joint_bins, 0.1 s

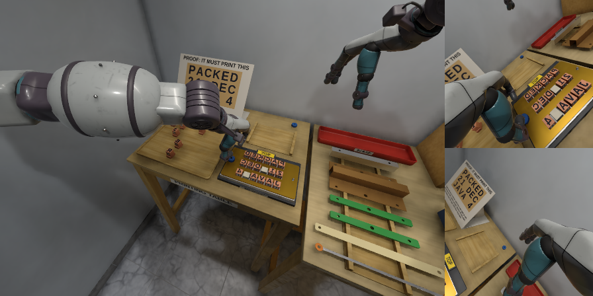R joints 88 64 -27 119 -115 95 -142, 685 -369 254, 0 0 -100, 100 0 0, 119, tips 21 -14 152, 30 130 154, 6 130 154. L joints 125 35 -99 121 57 -59 57, 641 -65 63, 0 0 -100, -77 64 0, 24, tips 24 -27 133, 25 -88 135, 9 -55 92. Torso joints 336. Base. Head -3 46. Camera 244 -4 487, 70 -3 -72, -5 -100 0

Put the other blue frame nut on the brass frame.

127 128 128 128 128 128 128 255 128 128 128 128 128 128 128 128 128 128 123 128 122 129 129 126 51 128 128 128 128 128 128 128 128 128 129 128 128 128 128 128
